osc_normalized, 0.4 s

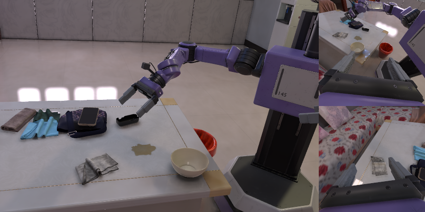R 578 -511 257, 80 -26 -55, -25 -96 8, 94. L 455 58 377, -27 -83 -48, -95 32 -2, 94. Camera 1354 27 742, -79 -43 -45, -51 85 9

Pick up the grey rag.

[0.249, -0.177, -0.497, 0.097, 0.081, -0.211, -1.00, 0.000, 0.000, 0.000, 0.000, 0.000, 0.000, -1.00]
